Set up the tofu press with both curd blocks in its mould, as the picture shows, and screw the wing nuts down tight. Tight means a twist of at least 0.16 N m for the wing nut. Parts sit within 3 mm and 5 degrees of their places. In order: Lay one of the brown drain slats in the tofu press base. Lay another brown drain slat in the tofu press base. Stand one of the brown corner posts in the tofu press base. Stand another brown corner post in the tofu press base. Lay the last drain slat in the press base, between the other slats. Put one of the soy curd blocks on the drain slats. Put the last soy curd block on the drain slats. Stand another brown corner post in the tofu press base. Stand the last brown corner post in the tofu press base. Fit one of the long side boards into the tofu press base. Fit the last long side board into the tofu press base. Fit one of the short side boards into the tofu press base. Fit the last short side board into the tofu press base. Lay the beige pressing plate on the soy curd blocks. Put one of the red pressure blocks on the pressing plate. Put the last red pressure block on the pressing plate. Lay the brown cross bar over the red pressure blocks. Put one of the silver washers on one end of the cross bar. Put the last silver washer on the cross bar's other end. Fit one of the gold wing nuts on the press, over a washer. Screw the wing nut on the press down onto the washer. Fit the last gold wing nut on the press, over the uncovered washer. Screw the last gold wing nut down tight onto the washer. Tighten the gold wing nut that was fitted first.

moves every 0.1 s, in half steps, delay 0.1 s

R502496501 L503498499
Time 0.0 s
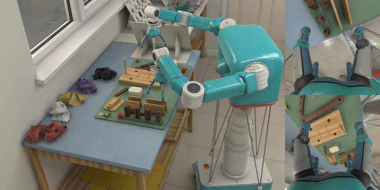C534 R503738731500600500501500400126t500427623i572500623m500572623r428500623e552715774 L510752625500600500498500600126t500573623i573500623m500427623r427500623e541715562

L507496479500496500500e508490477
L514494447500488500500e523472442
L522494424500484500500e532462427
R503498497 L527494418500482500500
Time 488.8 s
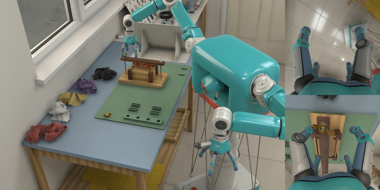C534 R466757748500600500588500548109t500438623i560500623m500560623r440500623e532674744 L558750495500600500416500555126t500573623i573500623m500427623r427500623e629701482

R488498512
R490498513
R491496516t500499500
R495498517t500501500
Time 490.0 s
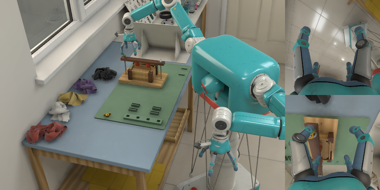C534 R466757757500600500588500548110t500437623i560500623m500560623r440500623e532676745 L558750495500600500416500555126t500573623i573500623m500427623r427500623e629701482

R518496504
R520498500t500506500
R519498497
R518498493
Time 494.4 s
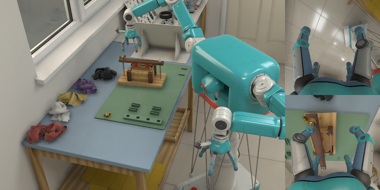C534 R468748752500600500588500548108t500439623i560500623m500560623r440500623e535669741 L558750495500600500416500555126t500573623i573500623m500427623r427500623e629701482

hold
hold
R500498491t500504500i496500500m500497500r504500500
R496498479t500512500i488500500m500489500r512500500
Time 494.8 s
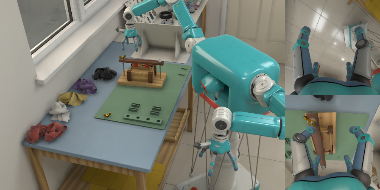C534 R468747751500600500588500548106t500440623i560500623m500560623r441500623e535669741 L558750495500600500416500555126t500573623i573500623m500427623r427500623e629701482

R492498464500496500500
R488498453500490500500t500508500i489500500m500489500r511500500
R487498449500480500500t500505500i488500500m500489500r512500500
R487498444500470500500t500504500i488500500m500489500r512500500
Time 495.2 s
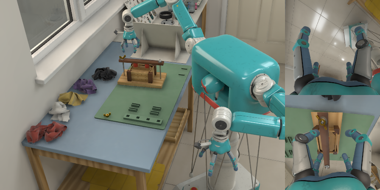C534 R465748742501600500584500555082t500452623i546500623m500547623r454500623e533670741 L558750495500600500416500555126t500573623i573500623m500427623r427500623e629701482

R488498442500464500500t500505500i488500500m500488500r512500500
R486500442500464500500t500507500i488500500m500488500r512500500
R486500442500464500500t500510500i488500500m500488500r512500500
R486500442499464502500t500512500i487500500m500487500r513500500
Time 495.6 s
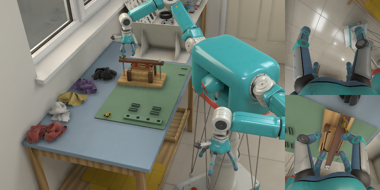C534 R462748729501600500566499575060t500460623i532500623m500533624r468500623e530673742 L558750495500600500416500555126t500573623i573500623m500427623r427500623e629701482

R488500442499464502500t500512500i494500500m500494500r506500500
R489498441500464500500t500513500i494500500m500494500r506500500
R488500442498464499500t500503499i495500498m500494498r505500498
R486502448498466499500t500503500i498500500m500496500r502500500e454626535
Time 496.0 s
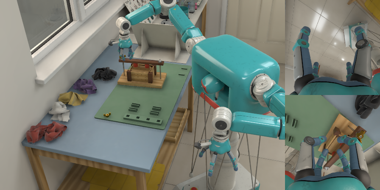C534 R459749715500600500543500590038t500473623i523500623m500525623r477500623e524684746 L558750495500600500416500555126t500573623i573500623m500427623r427500623e629701482

R481506448500466500500t500504499i496500499m500496499r504500499
R477510442499464502500t500510497i490500496m500490496r510500496
R480514441500464500500t500502500i499500500m500499500r501500500
R484516443500464500500t500500501i503500501m500503501r497500501
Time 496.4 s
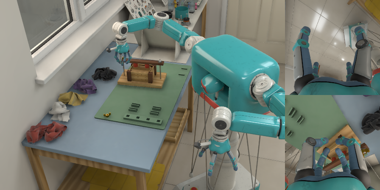C534 R455751703500600500517500598025t500479622i517500621m500517621r483500621e512710747 L558750495500600500416500555126t500573623i573500623m500427623r427500623e629701482

R483518444500464500500
R482518446500464500500
R480518446500464500500e463520464
R479518447500464500500
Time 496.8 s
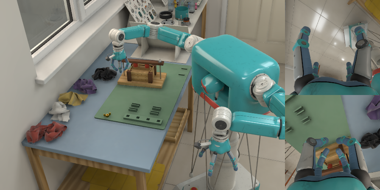C534 R450756691501600500490500599032t500477623i522500623m500523623r478500623e503718739 L558750495500600500416500555126t500573623i573500623m500427623r427500623e629701482

R479518447499464502500
R480520446499464502500
R480518446500464500500
R480516450500466500500
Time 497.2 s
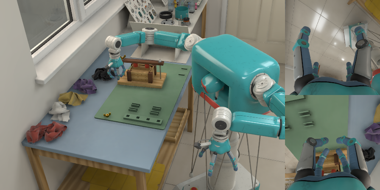C534 R446761679501600500463500593032t500477623i522500623m500523623r478500623e495724729 L558750495500600500416500555126t500573623i573500623m500427623r427500623e629700482

R488510468499478502500
hold
R502496501500500500500
hold
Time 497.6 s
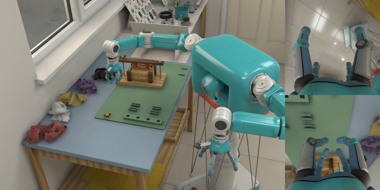C534 R444762675500600500454500589032t500477623i522500623m500523623r478500623e493725726 L558750495500600500416500555126t500573623i573500623m500427623r427500623e629700482

R501498498500498500500
R494506480500486500500
R484516456500472500500
R480520446500466500500
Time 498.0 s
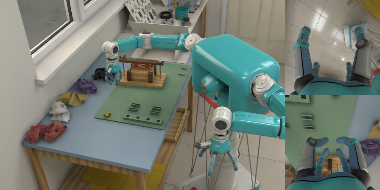C534 R442765670500600500445500583032t500477623i522500623m500523623r478500623e491727722 L558750495500600500416500555126t500573623i573500623m500427623r427500623e629700482

R478518445500464500500
R479518447499464502500
R480518450499464502500
R480518450500464500500
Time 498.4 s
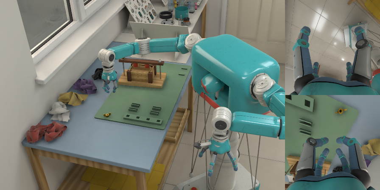C534 R437770659500600500424500565032t500477623i522500623m500523623r478500623e486729710 L558750495500600500416500555126t500573623i573500623m500427623r427500623e629700482

R481518448500466500500
R481518448499474502500
R479520449499484502500
R481528454
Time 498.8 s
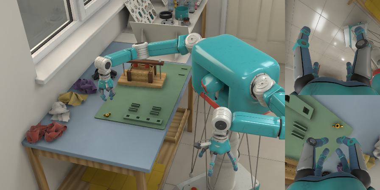C534 R433775647500600500413500549032t500477623i522500623m500523623r478500623e483731698 L558750495500600500416500555126t500573623i573500623m500427623r427500623e629700482

R487538464500498500500
R494542480
R498544495
R501538503
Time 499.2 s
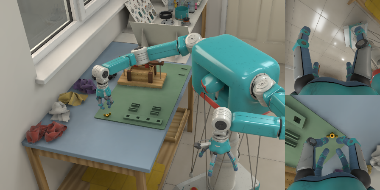C534 R430784642500600501412500548032t500477623i522500623m500523623r478500623e483735692 L558750495500600500416500555126t500573623i573500623m500427623r427500623e629700482

R502528501
R503520499
R503516499
R502512501
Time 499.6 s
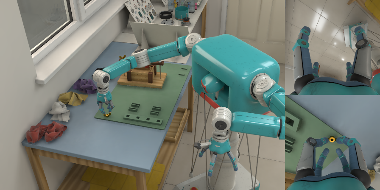C534 R431790642500600500412500548032t500477623i522500623m500523623r478500623e484738691 L558750495500600500416500555126t500573623i573500623m500427623r427500623e629700482

R502508501e498500504
R502504501
R502502501
R502500501
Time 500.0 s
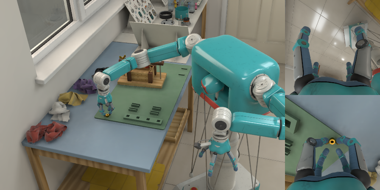C534 R431792642500600500412500548032t500477623i522500623m500523623r478500623e484738692 L558750495500600500416500555126t500573623i573500623m500427623r427500623e629701482

R502500501
hold
R502498501
hold
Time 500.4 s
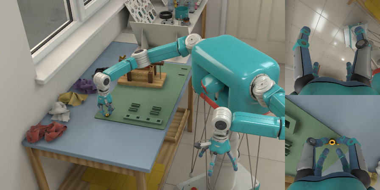C534 R431793642500600500412500548032t500477623i522500623m500523623r478500623e484738692 L558750495500600500416500555126t500573623i573500623m500427623r427500623e629701482

hold
hold
hold
R502498501
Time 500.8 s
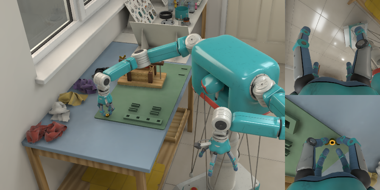C534 R431793642500600500412500548032t500477623i522500623m500523623r478500623e484738692 L558750495500600500416500555126t500573623i573500623m500427623r427500623e629701482

R502500501
R502500501
R501502503
R501504503
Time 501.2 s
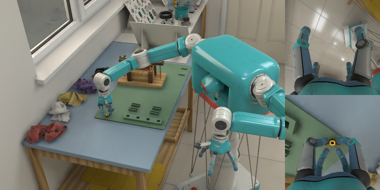C534 R431794642500600500412500548032t500477623i522500623m500523623r478500623e484739692 L558750495500600500416500555126t500573623i573500623m500427623r427500623e629701482

R504504502
R504504502
R502506501
R500506500
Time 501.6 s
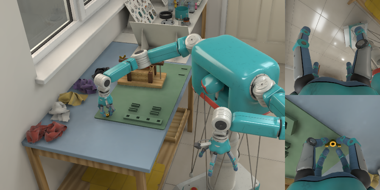C534 R431796642500600500412500548032t500477623i522500623m500523623r478500623e484740692 L558750495500600500416500555126t500573623i573500623m500427623r427500623e629701482

R500504500
R502502501
R502500501
R502500501
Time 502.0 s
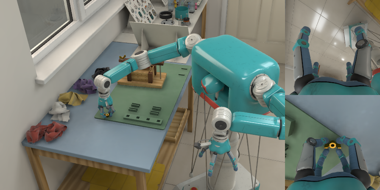C534 R431797642500600500412500548032t500477623i522500623m500523623r478500623e484740691 L558750495500600500416500555126t500573623i573500623m500427623r427500623e629701482

hold
R502498501
R503498499
R503500499
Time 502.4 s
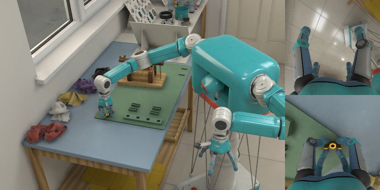C534 R431798642500600500412500548032t500477623i522500623m500523623r478500623e484741691 L558750495500600500416500555126t500573623i573500623m500427623r427500623e629701482

hold
hold
hold
R500496500
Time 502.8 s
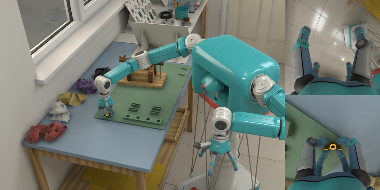C534 R431798642500600500412500548032t500477623i522500623m500523623r478500623e484741691 L558750495500600500416500555126t500573623i573500623m500427623r427500623e629701482

hold
hold
R499496502
hold
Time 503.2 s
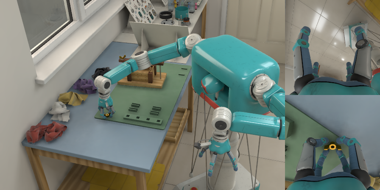C534 R431798642500600500412500548032t500477623i522500623m500523623r478500623e484741691 L558750495500600500416500555126t500573623i573500623m500427623r427500623e629701482

hold
R502498501
R501500503
hold
